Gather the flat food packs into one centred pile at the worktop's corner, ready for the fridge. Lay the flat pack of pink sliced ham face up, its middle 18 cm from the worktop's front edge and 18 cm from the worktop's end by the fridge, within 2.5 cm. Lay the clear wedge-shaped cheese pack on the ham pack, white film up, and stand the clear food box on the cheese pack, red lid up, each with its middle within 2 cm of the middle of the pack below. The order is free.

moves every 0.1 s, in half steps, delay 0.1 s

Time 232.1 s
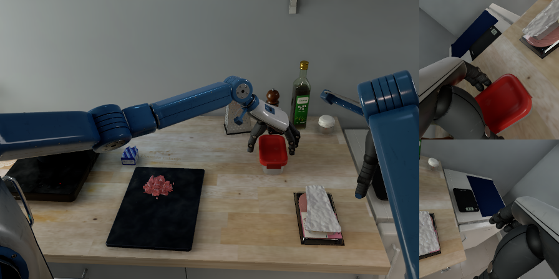C536 R589641409500600500576500565136t521485675i530648677m506649678r482650673l460647646e553615282 L547711524501599511400500507126t521507677i534360678m509360678r486443593l470445584e419648472

Lt500497500i500503500m500503500
Lt500493500i500507500m500507500
Lt500490500i500509500m500510500
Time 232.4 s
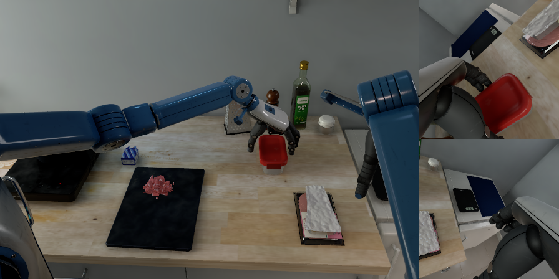C536 R589641409500600500576500565136t521485675i530648677m506649678r482650673l460647646e553615282 L547711525501599511400500507119t521503677i534364678m509363678r486443593l470445584e419648472

Lt500490500i500510500m500511500
Lt500490500i500510500m500511500
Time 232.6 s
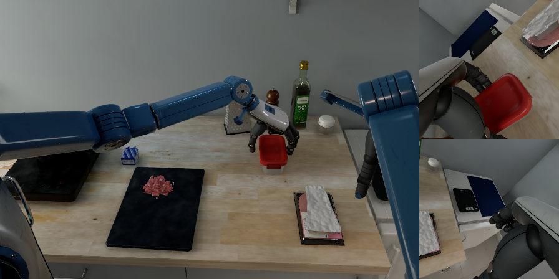C536 R589641409500600500576500565136t521485675i530648677m506649678r482650673l460647646e553615282 L547711525501599511400500507105t521497677i534370678m509370678r486443593l470445584e419648472

Lt500489500i500511500m500511500
Lt500489500i500511500m500511500
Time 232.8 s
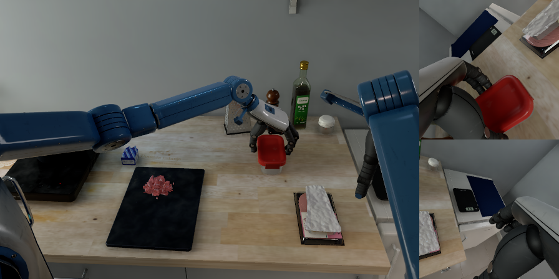C536 R589641409500600500576500565136t521485675i530648677m506649678r482650673l460647646e553615282 L547711524501599511400500507096t521492677i534375678m509375678r486443593l470445584e419648472

Lt500499500i499500500m500501500
Lt500492500i499501500m500502499r500500498l500499498
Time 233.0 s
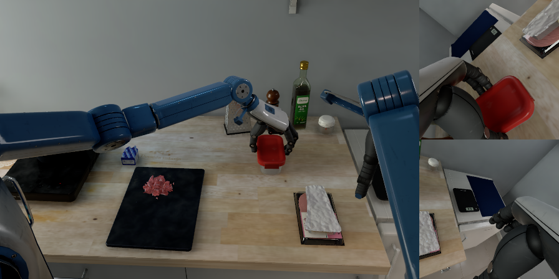C536 R589641409500600500576500565136t521485675i530648677m506649678r482650673l460647646e553615282 L547711525501599511400500507095t521493677i534377678m509377678r486443593l470445584e419648472

Lt501485500i499503500m500504499r500500496l501499496
Lt501484500i500506500m500506499r500500496
Lt501484500i500509500m500509499r500500496l501499496
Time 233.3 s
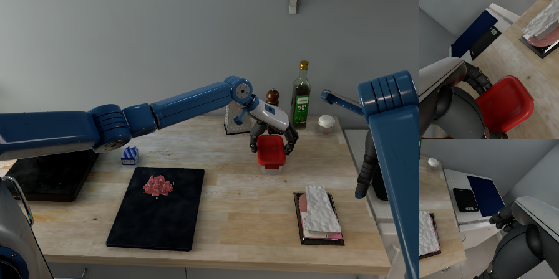C536 R589641409500600500576500565136t521485675i530648677m506649678r482650673l460647646e553615282 L547711525501599511400500507094t521491677i533376678m509376678r486443591l470444582e419648472

Lr500500496l501499497
Lr500500496l501499497
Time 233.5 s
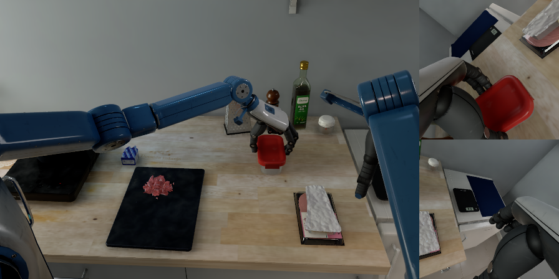C536 R589641409500600500576500565136t521485675i530648677m506649678r482650673l460647646e553615282 L547711525501599511400500507093t522491677i534377678m509377678r486443589l470444580e419648472

Lt500484500r500499496l500499497
L494494499
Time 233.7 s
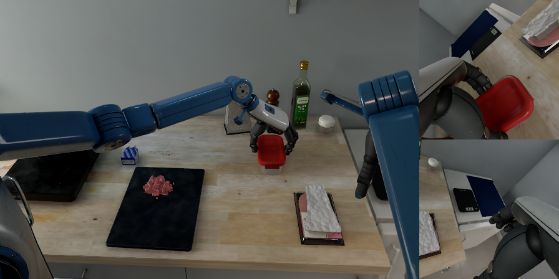C536 R589641409500600500576500565136t521485675i530648677m506649678r482650673l460647646e553615282 L547711525501599511400500507093t522491677i534377678m509377678r486443586l470443577e419648472

L493484498r499499496l500499497
L493468498e508480507
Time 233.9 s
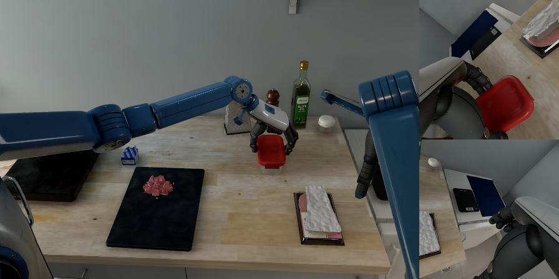C536 R589641409500600500576500565136t521485675i530648677m506649678r482650673l460647646e553615282 L546711525500599511400500507093t521491677i534377678m509377678r486442584l470442575e418648472

L496446495r499499497l500499497
L500428490
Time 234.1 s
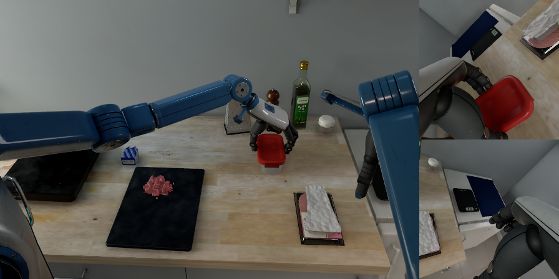C536 R589641409500600500576500565136t521485675i530648677m506649678r482650673l460647646e553615282 L546709524501599511400500507093t521491677i534377678m509377678r486442582l470442574e418648473

L510420470r500498498l500499499
L517426449
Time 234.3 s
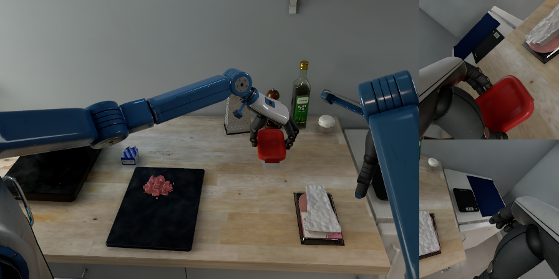C536 R589641409500600500576500565136t521485675i530648677m506649678r482650673l460647646e553615282 L547700523501599511400500507093t521491677i534377678m509377678r486441580l469441572e416646475

L527446424
L533466409r499498499
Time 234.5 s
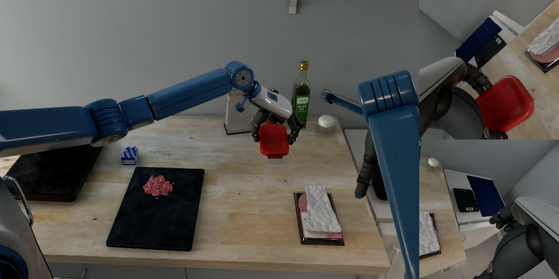C536 R589641409500600500576500565136t521485675i530648677m506649678r482650673l460647646e553615282 L548695519501599511400500507093t521491677i534377678m509377678r486440580l469441572e417645475

L539486400
L540494401
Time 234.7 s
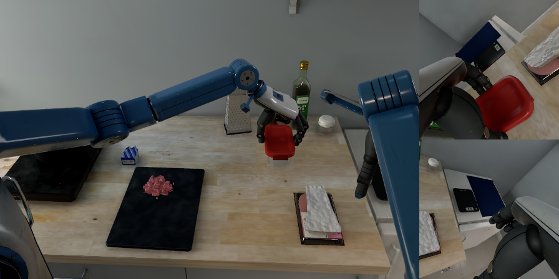C536 R589641409500600500576500565136t521485675i530648677m506649678r482650673l460647646e553615282 L552691510501599511400500507093t521491677i534377678m509377678r486440580l469441572e418646474

L538498398
L535498395
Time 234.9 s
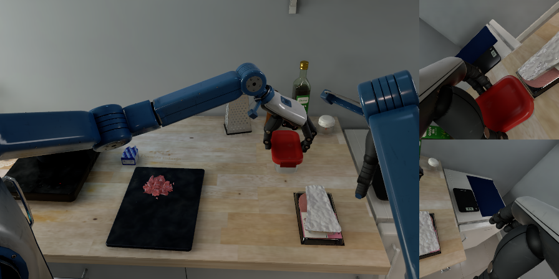C536 R589641409500600500576500565136t521485675i530648677m506649678r482650673l460647646e553615282 L556691500501599511400500507093t521491677i534377678m509377678r485439579l469440572e421648471

L534500393e536508465
L533500392e538506464
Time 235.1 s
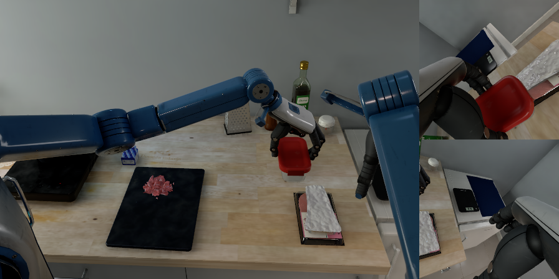C536 R589641409500600500576500565136t521485675i530648677m506649678r482650673l460647646e553615282 L560691489501599511400500507093t521491677i534377678m509377678r485439579l469440572e423650467

L531500393e538506461
L532500390e540506454
